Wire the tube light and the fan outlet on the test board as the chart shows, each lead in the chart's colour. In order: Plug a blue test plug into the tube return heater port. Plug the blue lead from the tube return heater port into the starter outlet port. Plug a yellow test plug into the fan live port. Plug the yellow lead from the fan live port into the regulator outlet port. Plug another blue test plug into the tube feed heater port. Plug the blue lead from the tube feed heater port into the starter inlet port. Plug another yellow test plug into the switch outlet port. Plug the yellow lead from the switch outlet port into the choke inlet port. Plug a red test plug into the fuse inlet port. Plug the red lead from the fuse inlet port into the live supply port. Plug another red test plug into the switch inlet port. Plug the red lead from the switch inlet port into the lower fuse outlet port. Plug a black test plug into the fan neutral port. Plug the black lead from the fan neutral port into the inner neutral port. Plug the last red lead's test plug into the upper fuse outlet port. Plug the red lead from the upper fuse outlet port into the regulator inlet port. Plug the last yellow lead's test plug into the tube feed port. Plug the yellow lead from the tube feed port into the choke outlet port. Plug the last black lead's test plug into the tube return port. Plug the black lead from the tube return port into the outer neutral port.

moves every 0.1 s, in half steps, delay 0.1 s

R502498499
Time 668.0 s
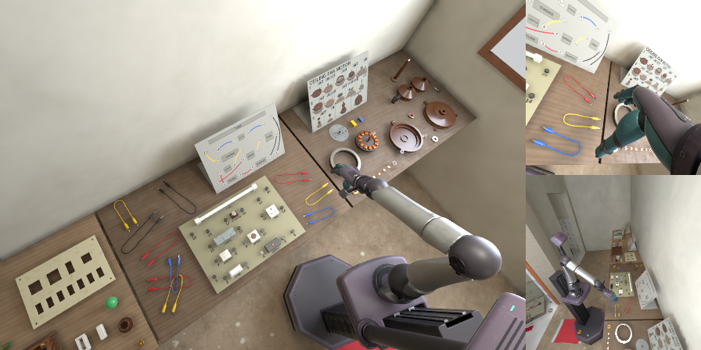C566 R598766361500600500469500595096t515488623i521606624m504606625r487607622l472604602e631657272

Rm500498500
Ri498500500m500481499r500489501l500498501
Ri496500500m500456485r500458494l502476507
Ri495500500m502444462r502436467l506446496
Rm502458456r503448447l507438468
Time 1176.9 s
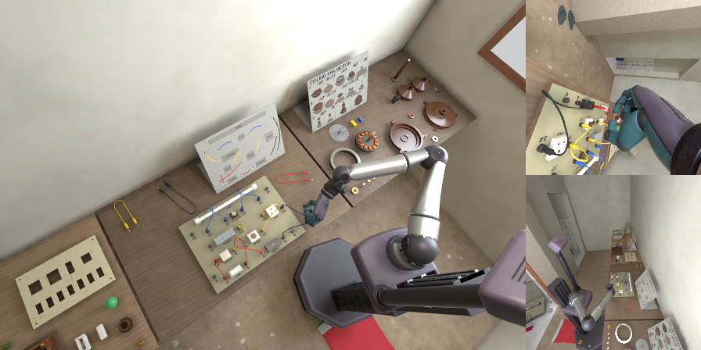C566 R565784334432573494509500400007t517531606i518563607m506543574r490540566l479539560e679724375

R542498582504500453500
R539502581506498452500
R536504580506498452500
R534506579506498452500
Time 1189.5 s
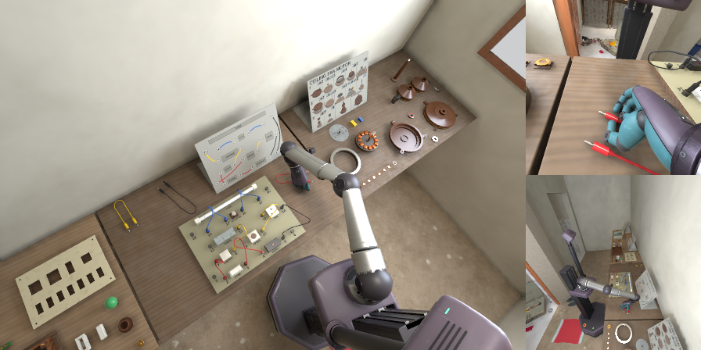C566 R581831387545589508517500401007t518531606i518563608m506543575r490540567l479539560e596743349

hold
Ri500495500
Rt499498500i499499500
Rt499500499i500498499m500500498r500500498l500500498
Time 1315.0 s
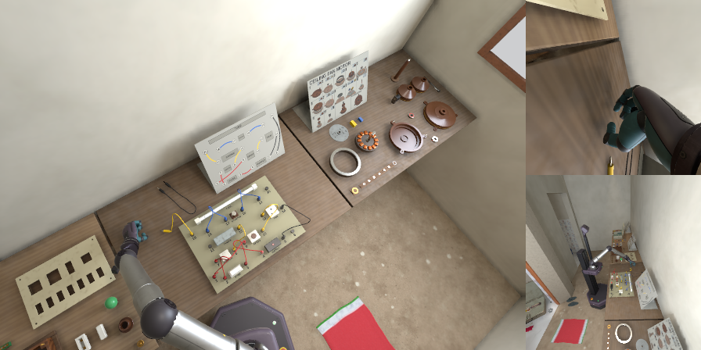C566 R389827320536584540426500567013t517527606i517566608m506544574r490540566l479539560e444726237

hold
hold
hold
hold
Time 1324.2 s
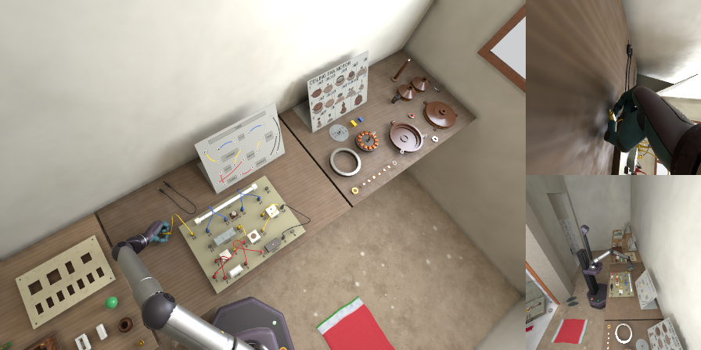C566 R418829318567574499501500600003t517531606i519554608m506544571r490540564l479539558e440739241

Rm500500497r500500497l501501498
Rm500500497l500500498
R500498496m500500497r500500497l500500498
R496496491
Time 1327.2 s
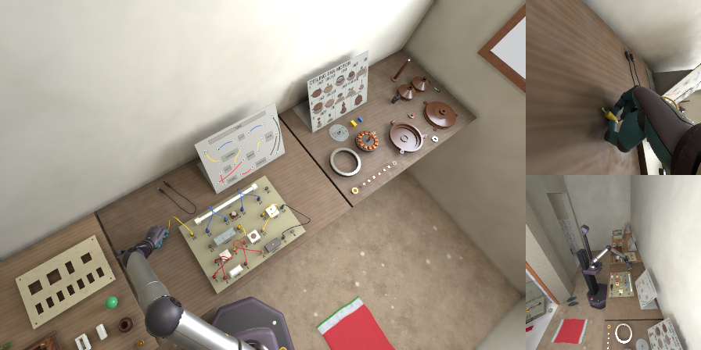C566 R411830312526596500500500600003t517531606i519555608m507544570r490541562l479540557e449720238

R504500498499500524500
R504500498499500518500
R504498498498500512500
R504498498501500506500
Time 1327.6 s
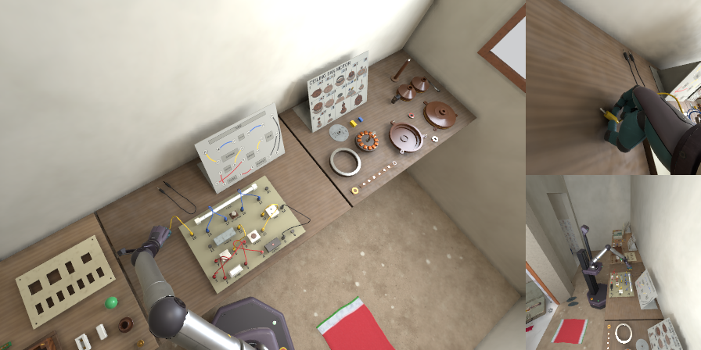C566 R411831312511599500500500600003t517531606i519554608m507543571r490541563l479540557e452716238

hold
hold
hold
hold
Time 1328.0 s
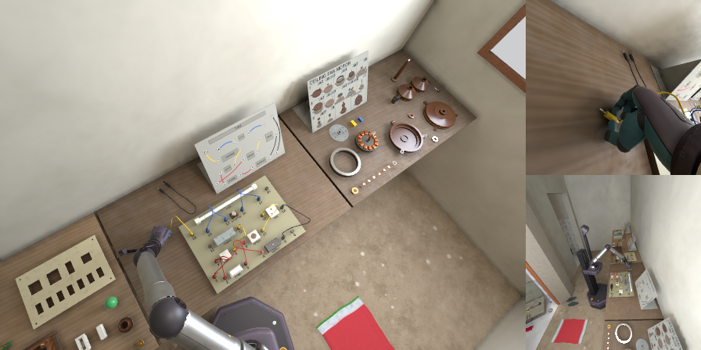C566 R411830312509600500500500600003t517531606i519554608m507543571r490541563l479540557e452716238

R502500499501500506500
R502500499500500511500
R504500498500502520500
R504498500499502524500
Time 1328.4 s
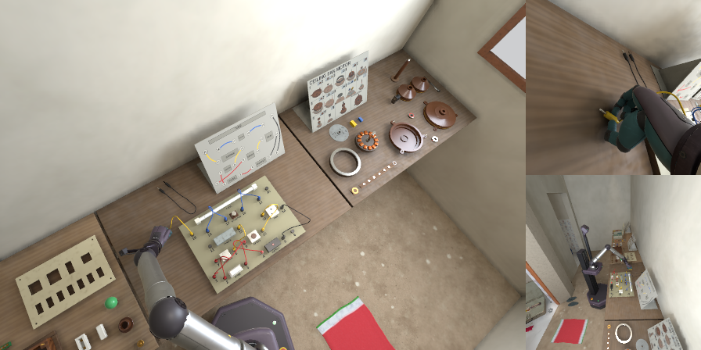C566 R411831312505600500500500600003t517531606i519554608m507543571r490541563l479540557e452715238

R504498500499500529500
R504498498500500530500
R504500498501500532500
R504500498501500532500
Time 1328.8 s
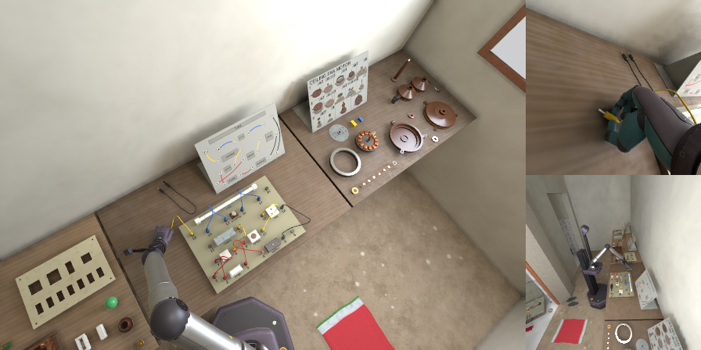C566 R411831312490599500500500600003t517531606i519554609m507543571r490541563l479540557e453713236

R504500498501500532500
R504500498498500531500
R504500498498500531500
R502500499500500530500
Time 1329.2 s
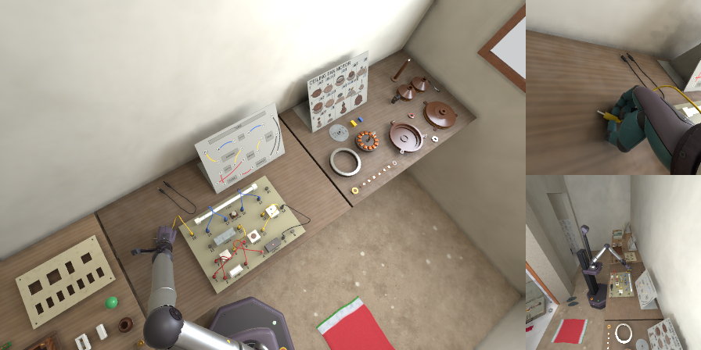C566 R410831312472596500500500600003t517531606i519554608m507543571r490541563l479540557e448715230

R502500499501500528500
R502500499502500525500
R502500499500502520500
R502500499500500515500
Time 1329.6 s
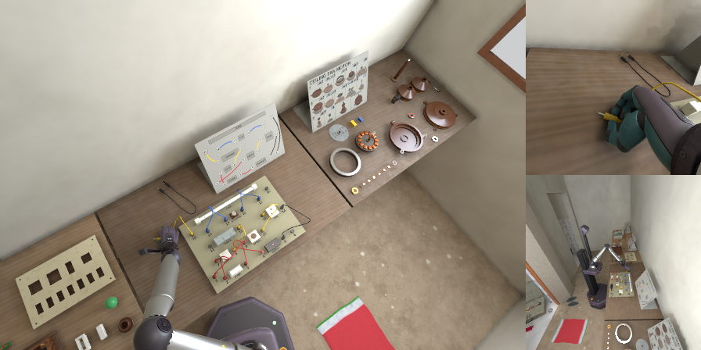C566 R410831312457590500500500600003t518531606i519554608m507543571r490541563l479540557e442721225

hold
hold
hold
hold
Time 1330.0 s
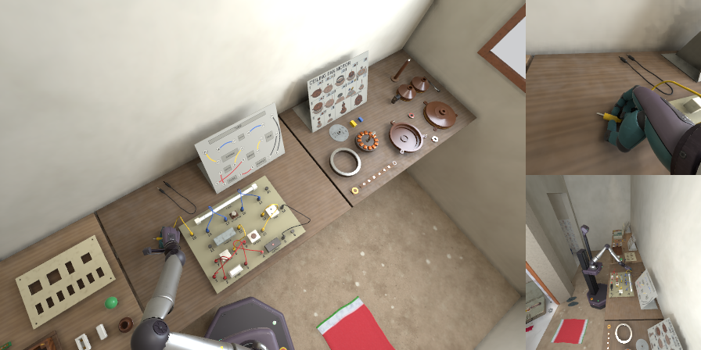C566 R409831312453588500500500600003t518531606i519554608m507543571r490541563l479540557e441722225

Rt500502499i500497498
Rm500500499l500500499
Rm500500498r500500499
Ri501497499
Rr500500498l500500499
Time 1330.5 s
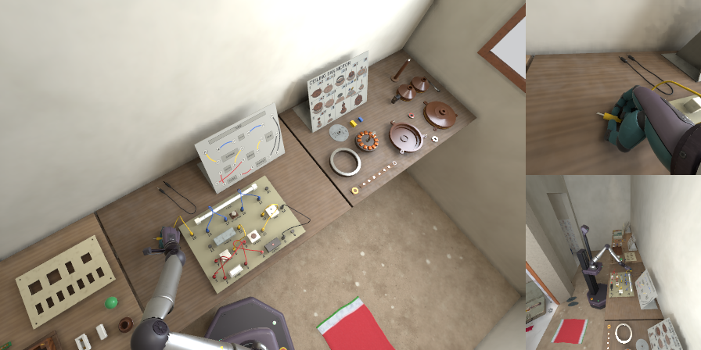C566 R409831312453588500500500600002t518532606i519554608m507543569r490541562l479540556e441722225

hold
hold
R502494499
R504490498
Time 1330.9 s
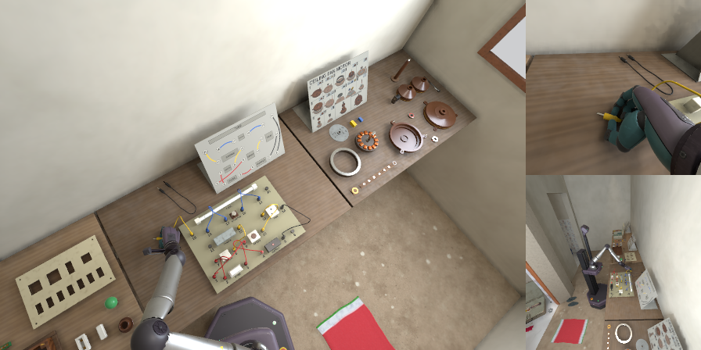C566 R409831312453588500500500600002t518532606i519554608m507543569r490541561l479540555e441722225

R504486498
R504480498
R502476499
R502476499
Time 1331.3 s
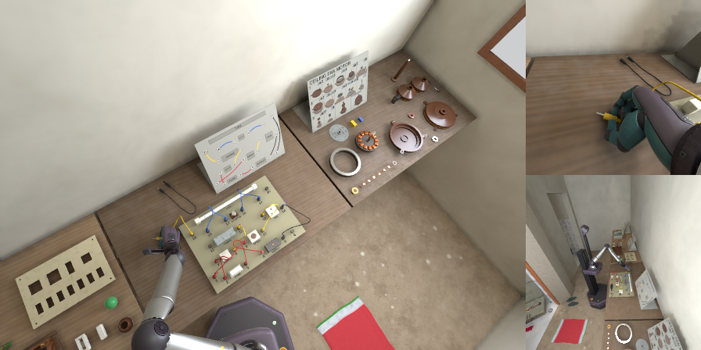C566 R410828312453588500500500600002t518532606i519554609m507543569r490541561l479540555e442719225

R502482499
hold
hold
hold
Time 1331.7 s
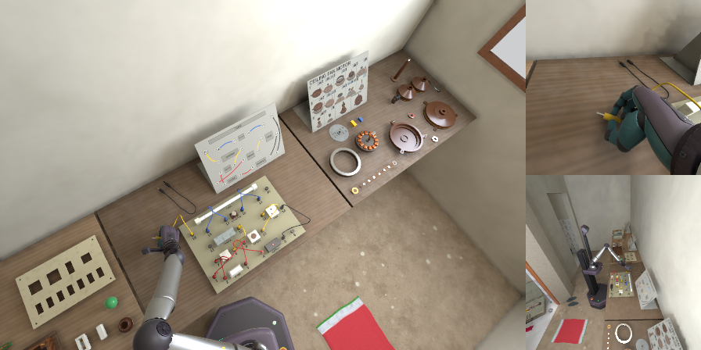C566 R410826312453588500500500600002t518532606i519554609m507543569r490541561l479540555e444718225

R502492499t500503499i500496498m500500499
R502486499t501505498i501493496m500501498r499501499l500501499
R502482499t500506498m500500497r500501498l501501498
R502482499t500506497i501492495m500500497r500501497
R501484497m500500497l500501498
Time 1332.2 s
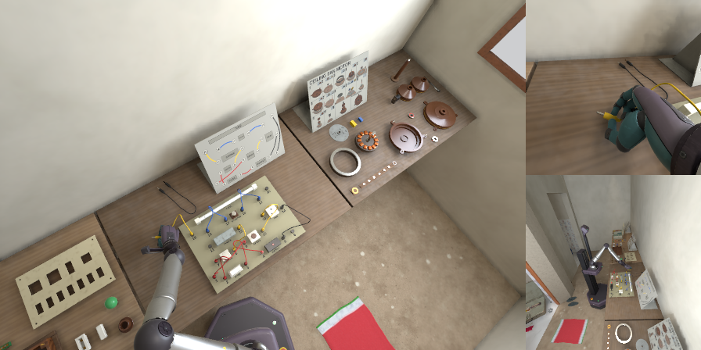C566 R410824312453588500500500600000t518534606i519554609m507544567r490542559l479541554e445716225

R501486497i502491496r500501497l500500498
hold
R502492499m500501498l500501499
hold
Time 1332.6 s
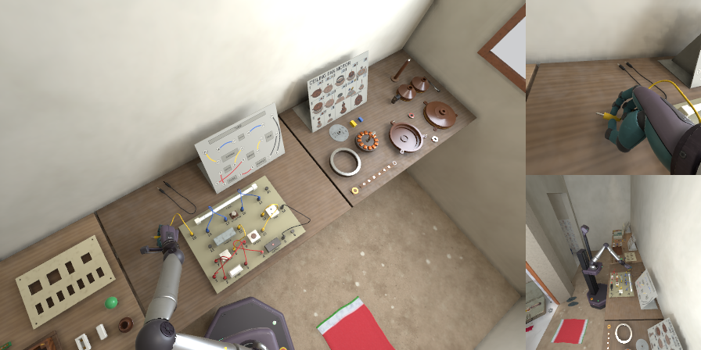C566 R409822312453588500500500600001t518534607i521554609m507544564r490543556l479541551e446714225

Rt500507496i499491494
hold
hold
hold
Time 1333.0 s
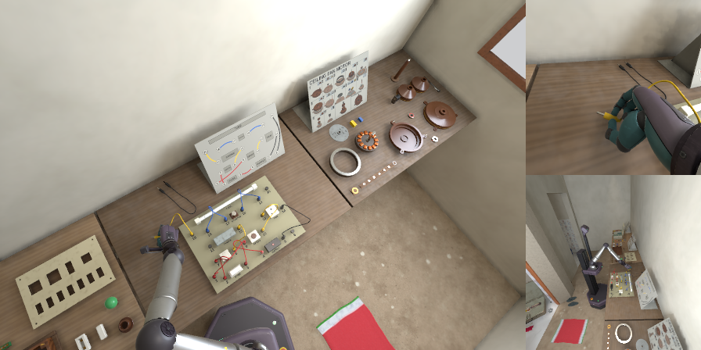C566 R409822312453588500500500600001t517534607i519554609m507545563r490543556l478542551e447714225

R503496497499500494500
R503492492501498487500
R503488488501496476500
R502484484501494467500
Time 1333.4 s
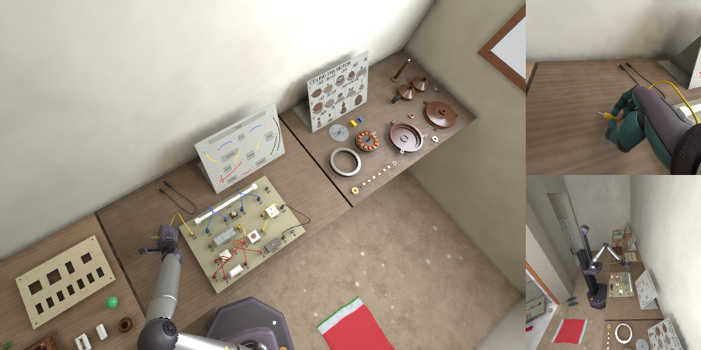C566 R410822311459591499499500600001t517534607i519554609m507545563r490543556l478542551e449711226

R502478484503492462500
R502472484504490459500t501508496i502490494
R506470482504488459500t501509495i502489493
R507472480502488460500t501511494i502488492
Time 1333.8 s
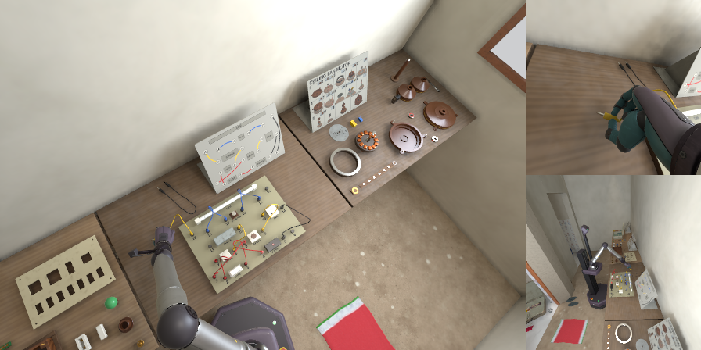C566 R411819309477597500495499600001t517534607i519554609m507545563r490543556l478542551e461704234

R513474479502488460500t501512493i502486491
R515476478505488461500t501508496i500490494l500500499
R520474481505488461500t501507496e502492488
R523474482507488460500i501491495
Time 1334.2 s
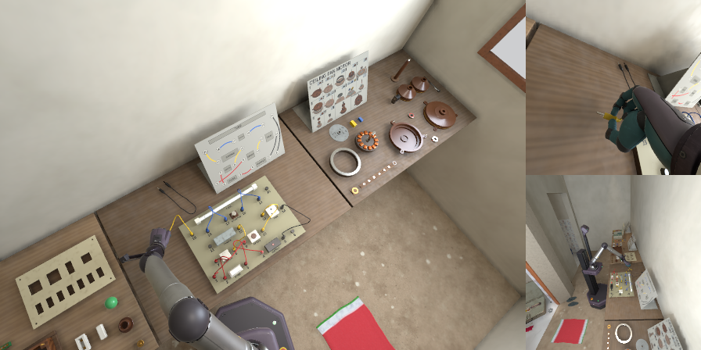C566 R414815306503600501488499599001t517534607i519554609m507545563r490543556l478542551e467701237

R527476482507486460500
R532478482509486461500
R532480482509486461500
R533482481510486463500
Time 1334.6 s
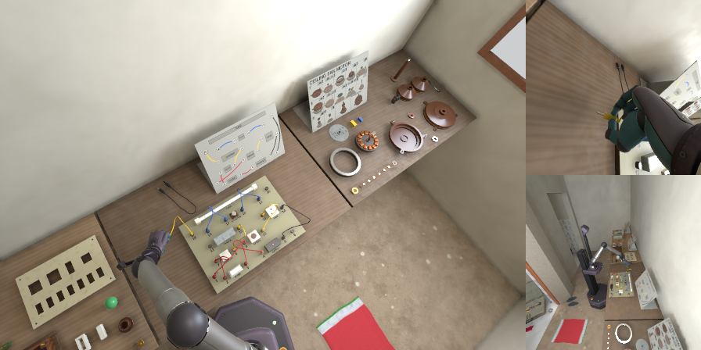C566 R419811303525597507479498598001t517534607i519554609m507545563r490543556l478542550e467700234

R535484485512486462500
R539486485512486462500
R542488486512486462500
R546490487515486463500
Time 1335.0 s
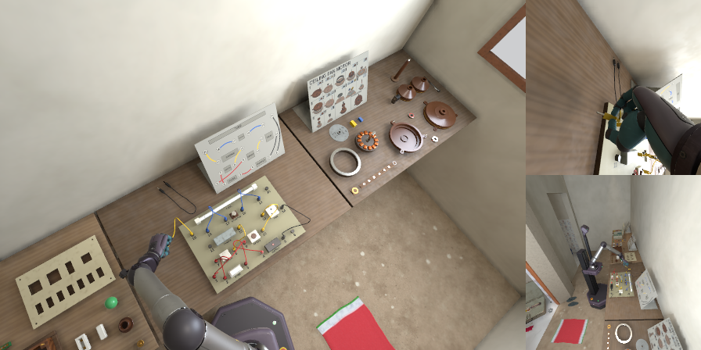C566 R425808301544588516471497596001t517534607i519554609m507545563r490543556l478542550e465699231

R554492488516486465500
R558496488516486465500
R566496491516486465500e485500474
R569498494517486464500
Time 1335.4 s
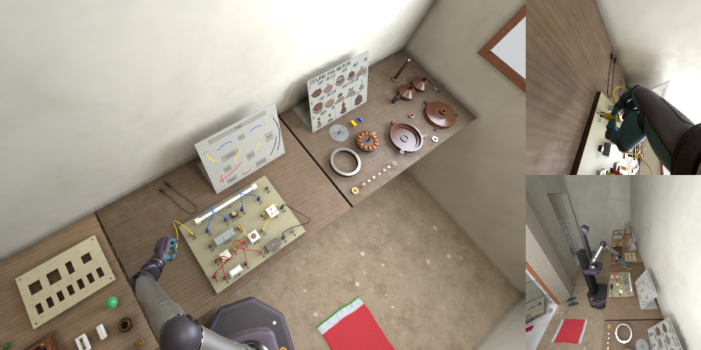C566 R435807300559576527462496593001t517534607i519554609m507545563r490543556l478542550e463699227

R575496498520484465500
R581498500521486467500
R583500506522486469500
R585502509522488469500
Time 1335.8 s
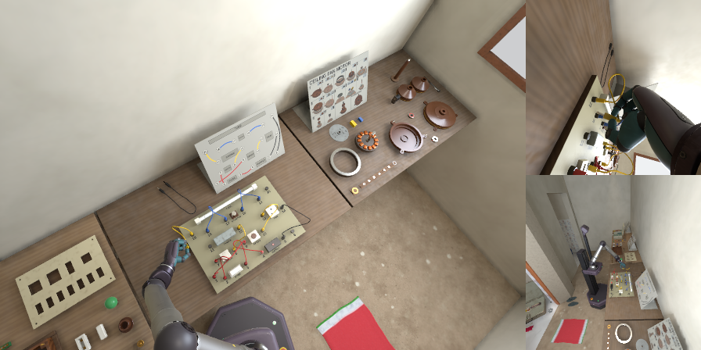C566 R448806300569560540454494588001t517534607i519554609m507545563r490543556l478542550e461699224

R585506516522488471500
R584510518524490475500
R575516518518492481500
R562522517512496488500
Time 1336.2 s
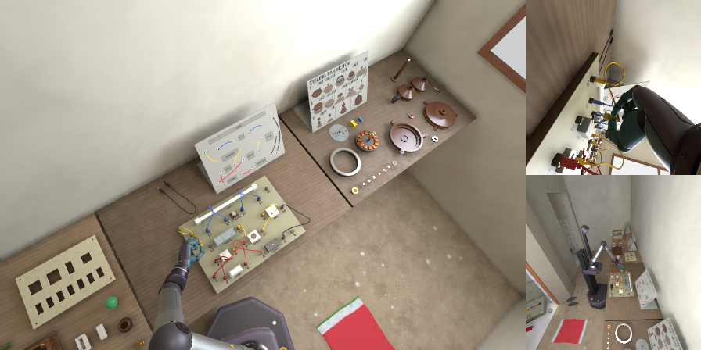C566 R462807304574543551447490584001t517534607i519554609m507545563r490543556l478542550e456703224

R542526512506498493500
R525526509
R512520503502500499500
hold
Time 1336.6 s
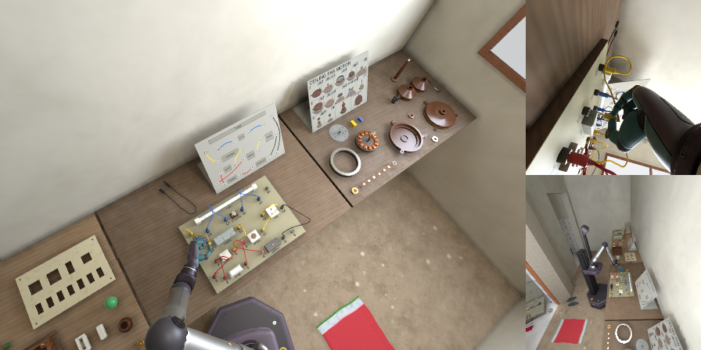C566 R467811306575539553446490584001t517534607i519554609m507545563r490543556l478542550e453708227

hold
hold
R502498499
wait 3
R506500498
R507504497
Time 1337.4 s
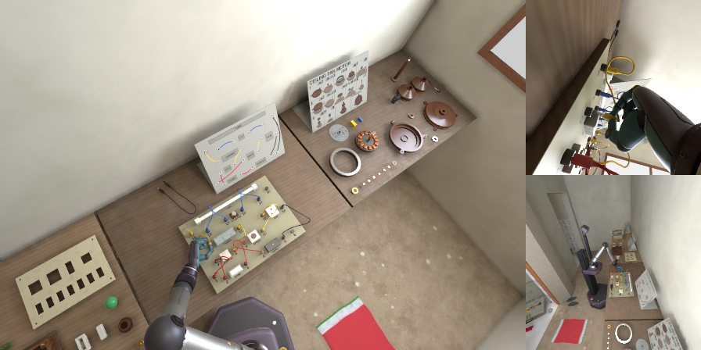C566 R467812306575539553446489584001t518534607i519554609m507545563r490543556l478542550e453708228

R507506497
R506506498
R504506498
R504506498
